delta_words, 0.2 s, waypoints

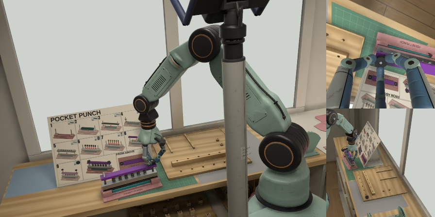R -96 678 1102, 0 100 0, -100 0 -9, 22, tips 0 -19 146, 17 9 146, -16 9 146. Base. Camera 787, -3 38 92, 100 7 0

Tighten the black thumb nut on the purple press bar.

R cw 27 close 15t500509496i489495495m509495496 B500500500
